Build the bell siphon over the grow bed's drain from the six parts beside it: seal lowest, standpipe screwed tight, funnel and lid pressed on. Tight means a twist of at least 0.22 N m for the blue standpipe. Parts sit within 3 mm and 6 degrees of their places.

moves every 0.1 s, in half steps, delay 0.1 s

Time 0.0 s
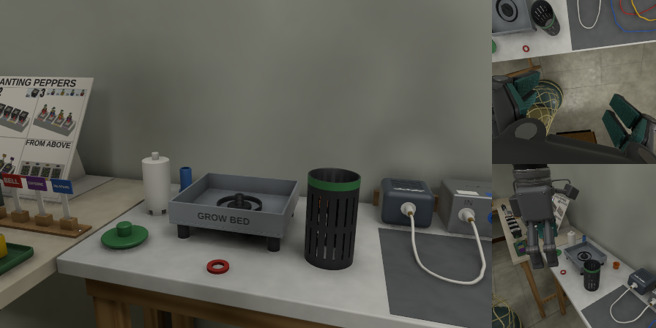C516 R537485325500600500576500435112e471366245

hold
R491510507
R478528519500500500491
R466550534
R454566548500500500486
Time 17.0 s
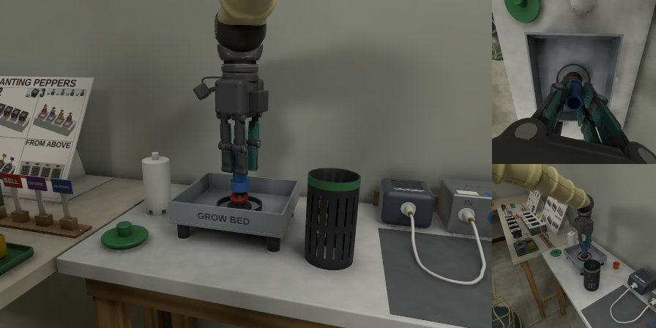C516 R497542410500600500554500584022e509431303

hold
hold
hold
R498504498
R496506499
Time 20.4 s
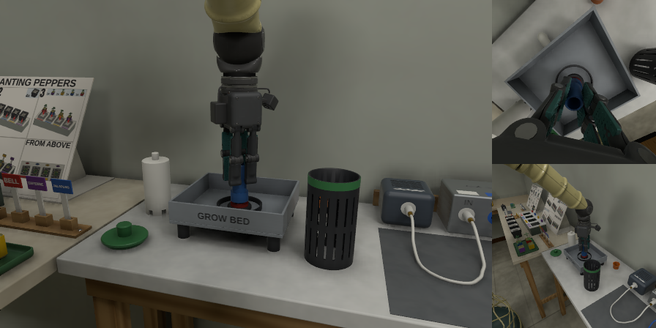C516 R497547410500600500526500403022e478417315

R494498501498610500500
R494498501498604500500e438500522
R494498501498596500500e458502515
R494498501498594500500e481502508
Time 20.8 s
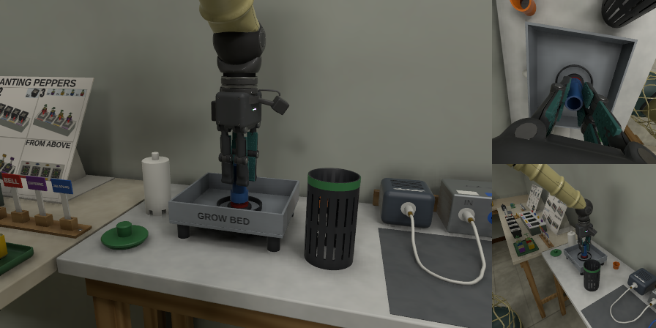C516 R496547409500600500449500414022e465416320

R494498501498592500500e494500503
R494500501500580500500e504500500
R494500501500546500500
hold
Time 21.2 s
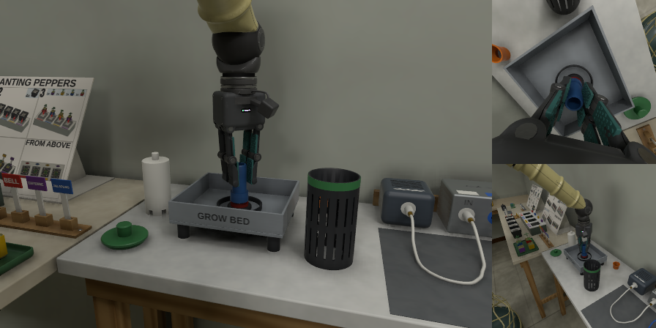C516 R496548409500600500409500459022e463416320

hold
R498500500500500500500
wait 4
R500500500500500500500
hold
hold
hold
R498500500500496500514
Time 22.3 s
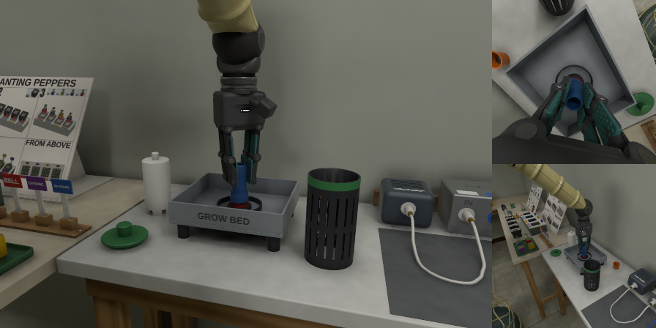C516 R496548409500600500407500462022e462416321

R498500500500488500512e527500491
R498500498500452500500e556502481
R502500498500414500500
R500500500500396502500
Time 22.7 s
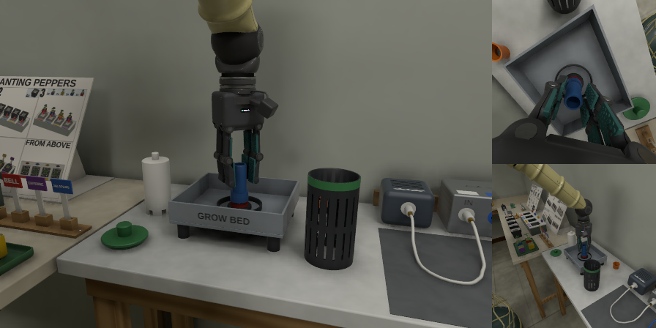C516 R496548409500600500415500448034e468416318

R498498500500392502500e568512478
R500498500500392500500
R500500500500392500500e564520478
R498500500500396500500e550518482
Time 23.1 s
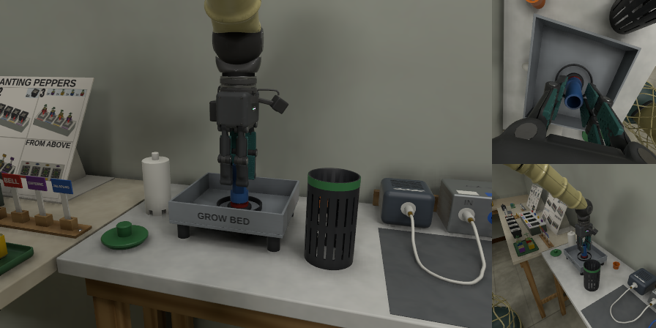C516 R496547409500600500479500402034e482418314

R500500502500402500500
R498500500500404500500
R500500498500398500500
R502500498500392500500e556528479
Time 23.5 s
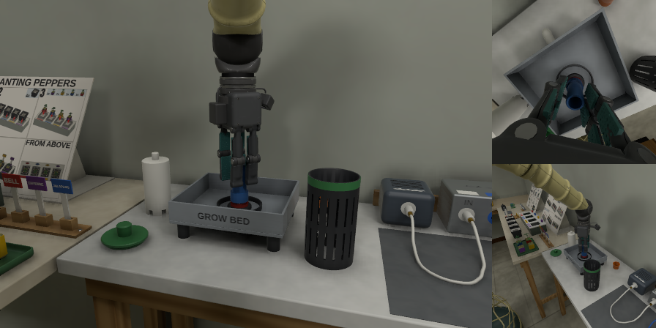C516 R496547410500600500553500415034e492422310

R500500500500390500500
R500500500500392502500
R498502500500392502500e548536482
R500500500500390500500
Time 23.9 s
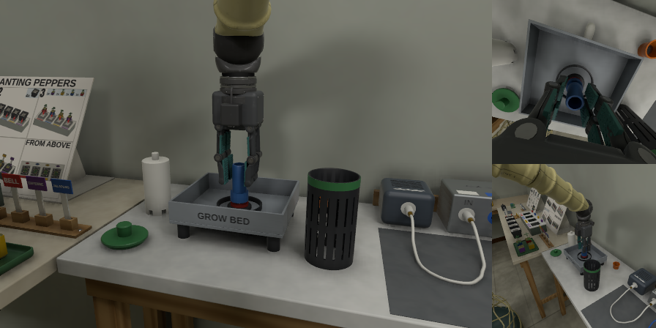C516 R496547409500600500598500481034e503428306

R500500500500390500500e540536485
R498500500500390500500
R500500500500390500500e535536486
R500500498500392500500
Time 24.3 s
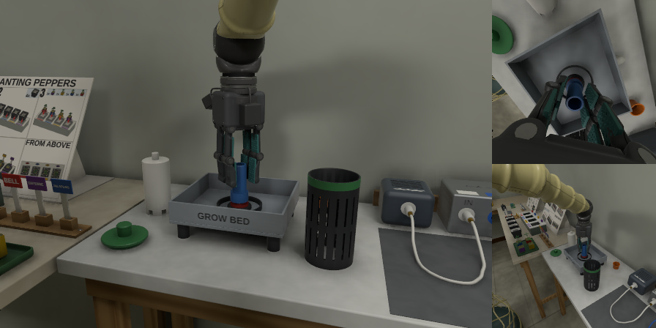C516 R496547409500600500580500560034e512436303

R500500498500390500500e531534486
R498500500500392500500
R500500500500392500500
R498500500500396502500e521530491
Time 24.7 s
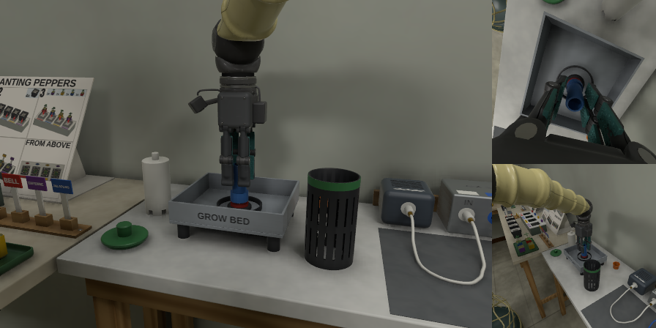C516 R496547409500600500510500599034e518443301

R498500500500396502500e523534489
R500500500500414500477
R500500500500454500500
R498500500500490500500
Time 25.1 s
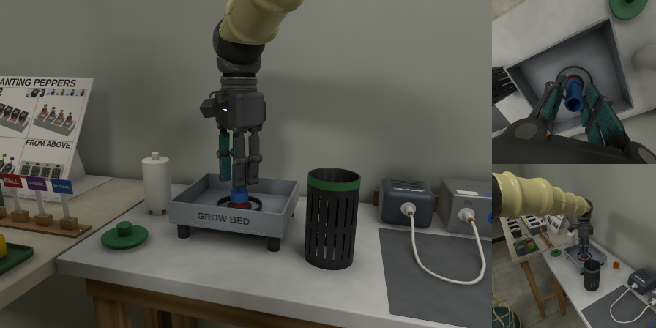C516 R496547409500600499440500580030e522449299

R500500500500504500500
R500500500500522500500e500498500
R500500500500560500500
R500500500500592500500e486476504
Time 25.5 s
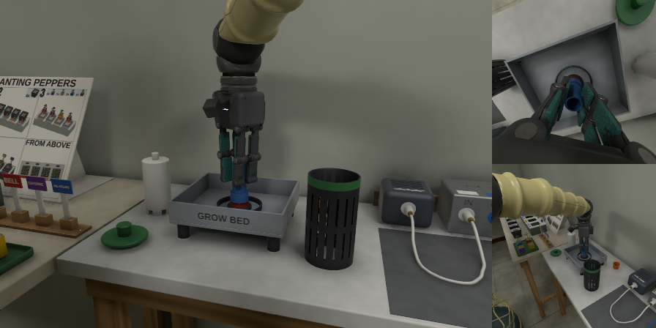C516 R496547409500600500441500581023e522449299

R500500500500604498500
R500502500500606498500e479472509
R498502500500604500500
R498502500500606500500
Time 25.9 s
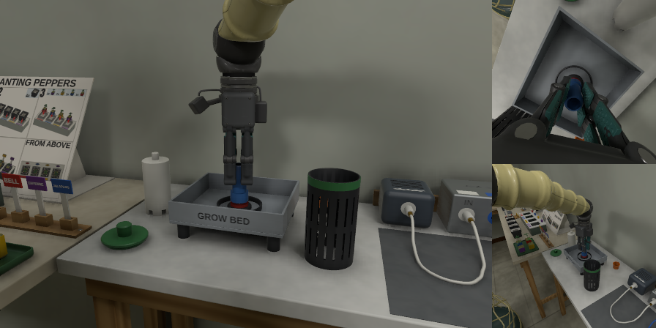C516 R496547410500600500511500599023e519444301

R498502498498608498500e471468512
R500502498498610498500
R500502498498608500500
R498502498498610500500e464466515
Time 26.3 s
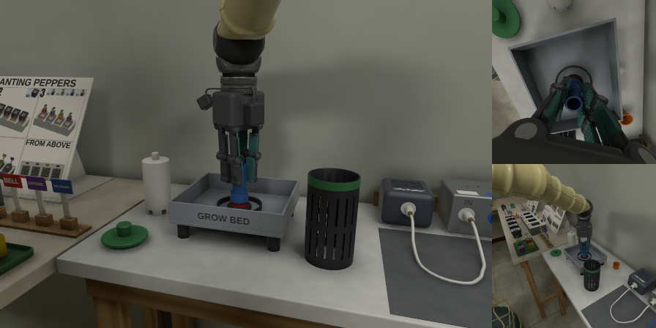C516 R496547410500600500580500560023e513437303

R498502498498612500500
R498502496498610500500e458466515
R496500497498610500500
R496500497498610500500e452468518
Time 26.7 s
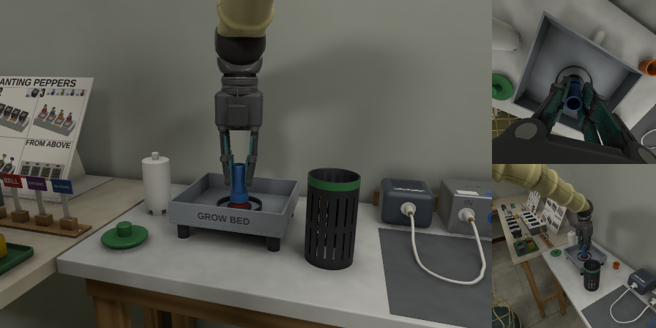C516 R497548410500600501598501481023e504429306

R496500497498612500500
R496500499498610500500e446474523
R496500499498608500500
R496500499498610500500
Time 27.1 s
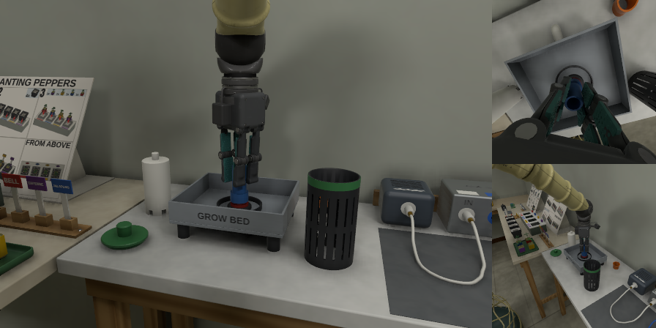C516 R497548410500600501552501415023e494422310

R496500499498610500500e436480524
R496500499498610500500
R496500500498610500500e435488526
R494500501498610498500
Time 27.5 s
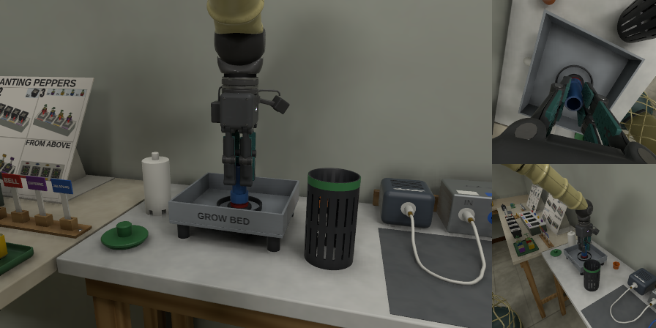C516 R497548409499600501472501404023e481418314

R494502501498610498500e433494526
R496502500498602500500
R496502500498562500500
R496502500500524500500
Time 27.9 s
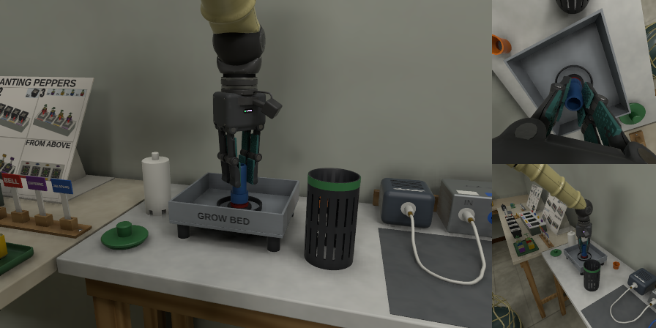C516 R497548409500600500411500454023e467416319

hold
hold
R500500500500500500500
hold
hold
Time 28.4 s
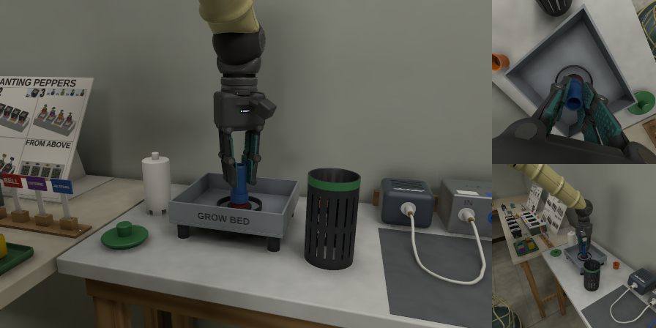C516 R497548409500600500406500465023e465416320

hold
R496500500500496500514
R494500501500486500512e525500491
R496500500500450500500e556504481
R502500500500414500500
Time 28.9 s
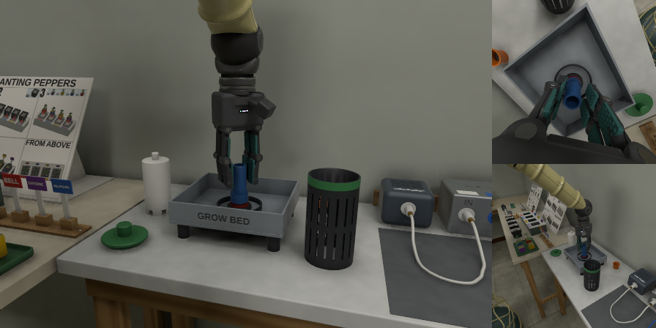C516 R496548409500600500410500456035e467416319

R502500500500396500500
R498500502500392500500e568516478
R498500500500390500500
R500500500500392502500
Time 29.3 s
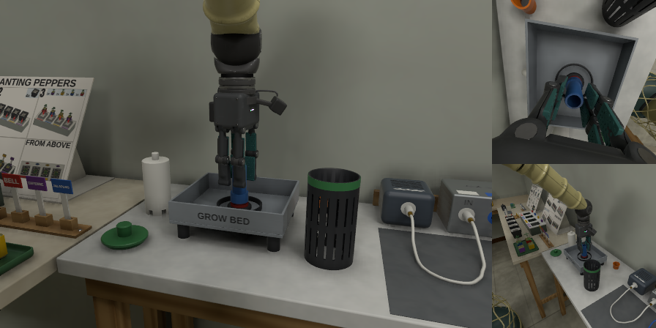C516 R496548410500600500467500406035e481418314

R500498500500396500500
R498500500500404500500
R498500500500404500500
R502500500500398500500
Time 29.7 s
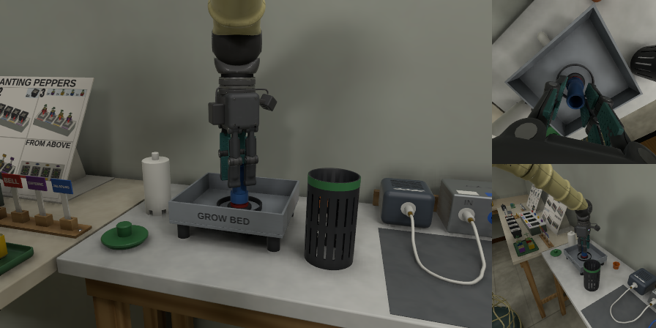C516 R496548410500600500542500409035e492422310

R502500500500392500500
R500500500500390500500e550534482
R498500500500390500500
R500500500500392500500
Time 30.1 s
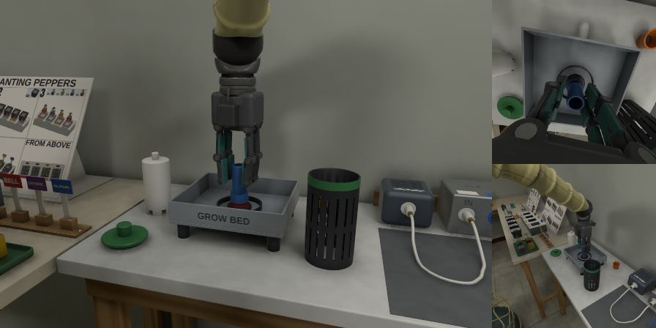C516 R496548410500600500595500468035e502428307

R498500498500388500500e542536485
R498500498500390500500
R500500498500392500500e537536487
R498498500500390500500
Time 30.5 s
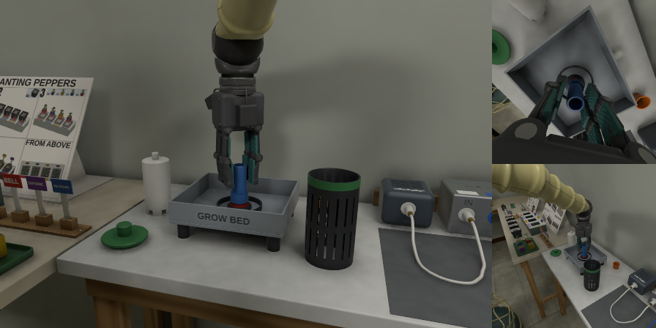C516 R496548410500600500587500549035e511435303

R498500500500390500500e531536488
R498502500500394500500
R500502500500394500500e525534491
R500500500500396500500
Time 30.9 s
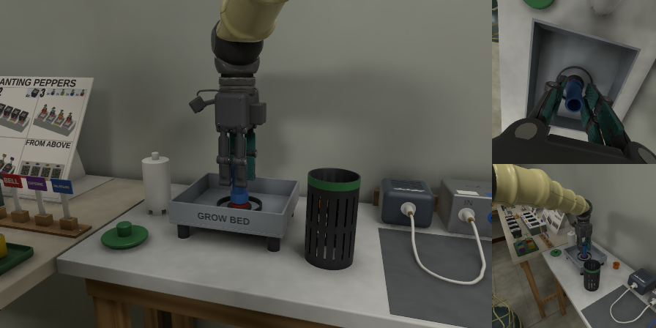C516 R496548409500600500524500597035e518443301

R500500500500396500500e521534493
R500500500500394500500
R500500500500410500477
R498500500500450500500
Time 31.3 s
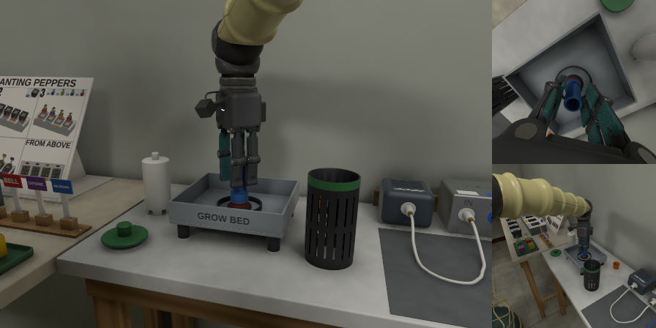C516 R496548409500600500449500586035e522449299

R500500500500488500500
R498500500500504502500
R498500500500518500500e500500500
R498502500500556500500
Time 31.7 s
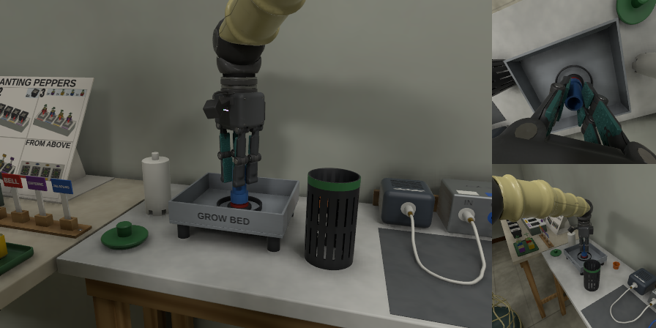C516 R496548409500600500440500580023e523450299

R498502500500590500500e487480506
R498502500500604500500
R496502500500604500500e481472508
R496502500500606500500
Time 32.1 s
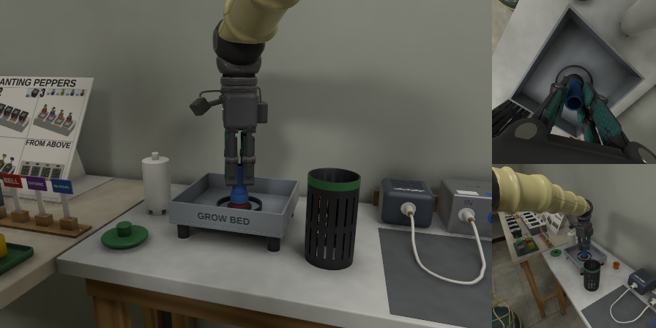C516 R496548409500600500501500600023e520447300

R496502500500606500500e477470509
R496502500500608500500
R496502500500610500500e471468512
R496502499498608500500
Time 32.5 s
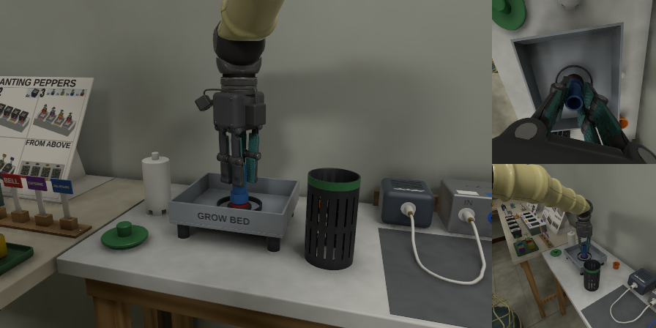C516 R496548410500600500573500569023e515440302

R496502499498610500500e465466512
R496500499498612500500
R496500499498610500500e460468517
R494500499498610500500
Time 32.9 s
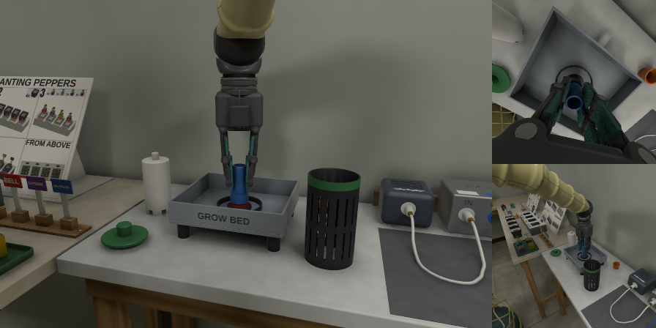C516 R496548410500600500600500492023e508432305

R494500499498610500500e454468518
R494502499500610500500
R494502499500610500500
R494502501498610500500e446476521
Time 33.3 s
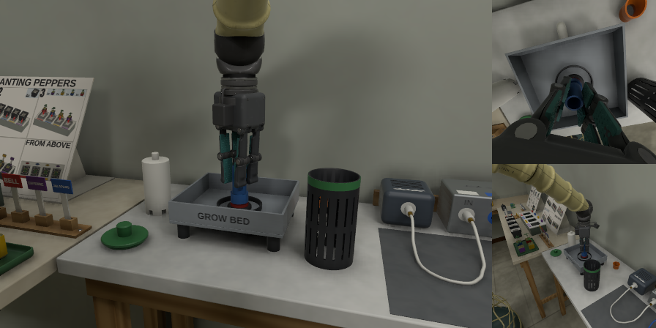C516 R497548410500600501561500421023e498425308

R494500501498612500500
R494500501498612500500
R494502501500610500500e438480524
R494502501500610500500
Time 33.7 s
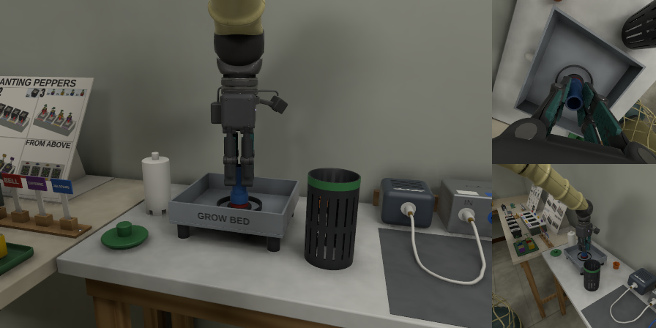C516 R497548410500600500482500402023e486420312

R496502500498610500500
R496502500498610500500e436492524
R494502501498606500500
R496502500498568500500
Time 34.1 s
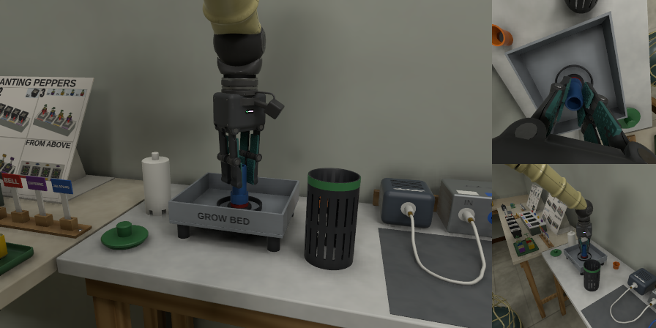C516 R497548409500600500415500447022e473417317

R496502500498526498500
hold
R496502500500500500500
hold
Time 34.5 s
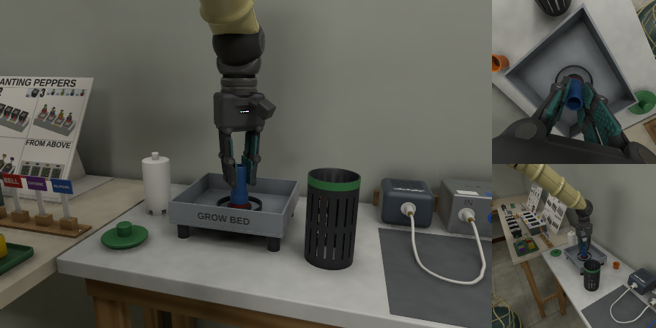C516 R496548409500600500406500466022e467417319

R500500500500500500500
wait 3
R496500500500496500515
R496500500500486500512
R496500500500450500500
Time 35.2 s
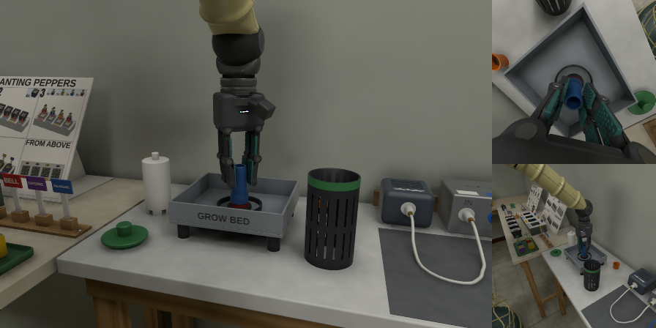C516 R496548410500600500407500463035e467417319

R500500498500412500500
R502500498500394502500e570508475
R500500500500390502500
R500500502500388500500e567516474
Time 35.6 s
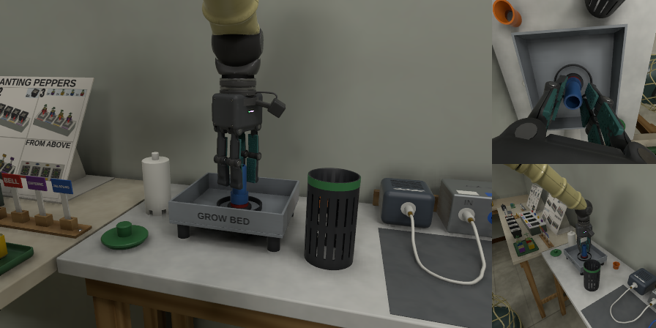C516 R496548409500600500448500414035e476417316

R498500500500390500500
R498498500500392500500
R498500500500390500500e560526479
R498500500500390502500
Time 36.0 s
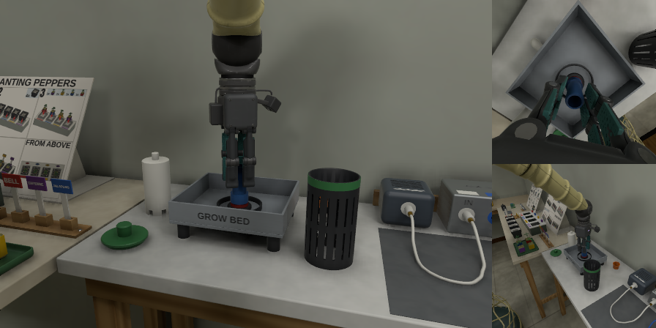C516 R496548409500600500529500404035e489421311

R502500498500390502500
R500500498500390500500
R498498500500390500500e548532480
R498500500500390500500
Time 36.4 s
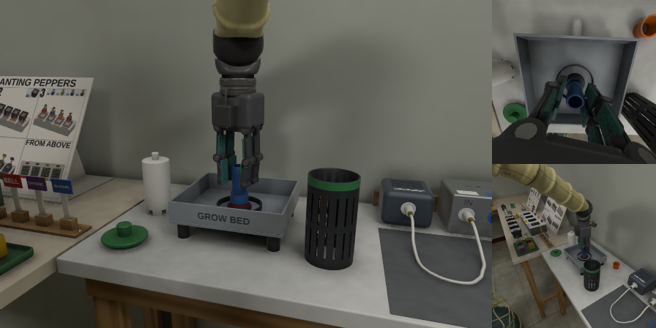C516 R496548409500600500590500457035e501427307

R502502500500390500500e546538482
R500500500500390500500
R500500502500390502500
R500498502500390502500e535536488
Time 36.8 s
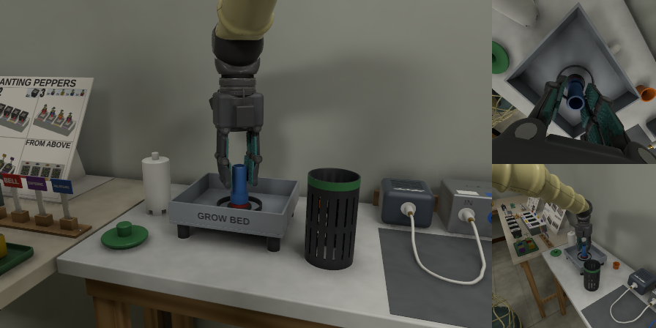C516 R496548409500600500593500538035e511435304

R500500500500390500500
R500500500502392500500e529534488
R498502500500394500500
R500500500500396500500e523532491
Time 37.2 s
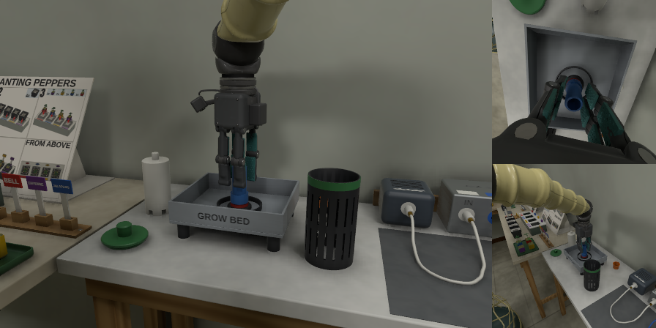C516 R496548410500600500535500594035e517442301

R498502500500394500500
R500502498500394500500e519530492
R498500500500396500500
R500500500500396500500e517528492
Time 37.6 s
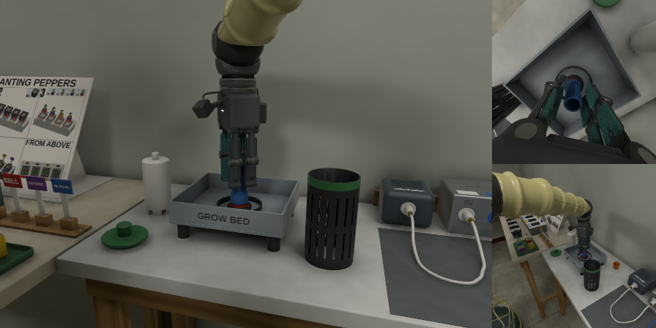C516 R496548409500600500457500590035e522449300

R498500500500396500477
R500502500500424500500
R500500500
R496500500500498502500
